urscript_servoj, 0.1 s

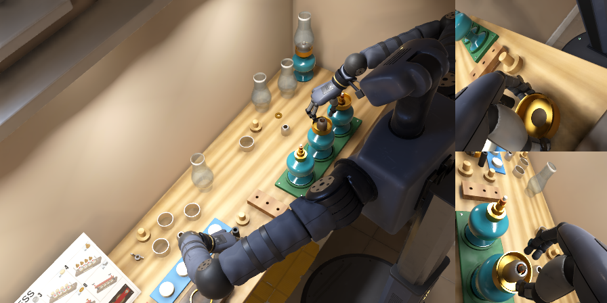R joints 77 67 -97 126 72 -42 4, 418 -170 219, 0 -1 -100, 52 85 -1, 40, tips 15 19 124, 24 74 125, 6 74 125, -10 43 56, -22 41 51. L joints 47 70 -91 85 125 -53 -113, 347 371 20, -1 0 -100, 19 98 0, 67, tips 16 -6 125, 23 -89 126, 6 -87 125, -10 -40 64, -21 -39 58. Torso joints 858. Base. Camera -246 708 1479, 50 -34 -79, -68 -73 -11
servoj([1.3509, 1.1697, -1.6936, 2.2034, 1.2597, -0.7244, 0.0663]) # right
rq_move(150) # right
set_thumb([0.015, 0.019, 0.124]) # right
set_index([0.024, 0.074, 0.125]) # right
set_middle([0.006, 0.074, 0.125]) # right
set_ring([-0.010, 0.043, 0.056]) # right
set_little([-0.022, 0.041, 0.051]) # right
servoj([0.8118, 1.2247, -1.5849, 1.4771, 2.1806, -0.9226, -1.9789]) # left
rq_move(77) # left
set_thumb([0.016, -0.006, 0.125]) # left
set_index([0.023, -0.089, 0.126]) # left
set_middle([0.006, -0.087, 0.125]) # left
set_ring([-0.010, -0.040, 0.064]) # left
set_little([-0.021, -0.039, 0.058]) # left
set_torso([0.858])
set_base([0.000, 0.000, 0.0000])

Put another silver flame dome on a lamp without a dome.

servoj([1.3886, 1.1143, -1.6620, 2.1061, 1.4081, -0.7564, -0.0693]) # right
rq_move(147) # right
set_index([0.024, 0.075, 0.125]) # right
set_ring([-0.010, 0.041, 0.061]) # right
set_little([-0.021, 0.040, 0.056]) # right
servoj([0.8279, 1.2463, -1.5776, 1.5080, 2.1682, -0.9370, -1.9525]) # left
rq_move(119) # left
set_thumb([0.015, -0.016, 0.125]) # left
set_index([0.023, -0.084, 0.126]) # left
set_middle([0.006, -0.080, 0.124]) # left
set_ring([-0.010, -0.040, 0.061]) # left
set_little([-0.020, -0.039, 0.057]) # left
set_base([0.000, 0.000, 0.0002])
